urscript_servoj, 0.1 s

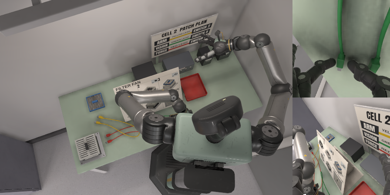R joints 61 29 -38 96 -74 13 168, 557 39 441, -1 90 -44, 94 -14 -31, 126, tips 0 -76 145, 23 103 129, 0 74 147, -23 103 129. L joints 43 38 -89 116 -56 -30 -22, 271 29 21, -11 -37 -92, 98 13 -17, 19, tips 0 20 143, 23 -81 144, 0 -17 147, -23 -81 144. Torso joints 869. Base. Camera -150 218 1620, 33 6 -94, 10 -99 -3
servoj([1.0722, 0.5017, -0.6673, 1.6688, -1.2993, 0.2272, 2.9264]) # right
rq_move(0) # right
set_thumb([0.000, -0.076, 0.145]) # right
set_index([0.023, 0.103, 0.129]) # right
set_middle([0.000, 0.074, 0.147]) # right
set_ring([-0.023, 0.103, 0.129]) # right
servoj([0.7440, 0.6694, -1.5464, 2.0239, -0.9860, -0.5276, -0.3795]) # left
rq_move(216) # left
set_thumb([0.000, 0.020, 0.143]) # left
set_index([0.023, -0.081, 0.144]) # left
set_middle([0.000, -0.017, 0.147]) # left
set_ring([-0.023, -0.081, 0.144]) # left
set_torso([0.869])
set_base([0.000, 0.000, 0.0000])

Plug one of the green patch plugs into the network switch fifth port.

servoj([1.0717, 0.5022, -0.6664, 1.6715, -1.2994, 0.2267, 2.9281]) # right
set_thumb([0.000, -0.075, 0.145]) # right
servoj([0.7552, 0.6741, -1.5509, 2.0895, -1.0057, -0.5942, -0.3516]) # left
rq_move(209) # left
set_thumb([0.000, 0.024, 0.144]) # left
set_index([0.023, -0.086, 0.142]) # left
set_ring([-0.023, -0.086, 0.142]) # left
set_base([0.000, 0.000, 0.0002])
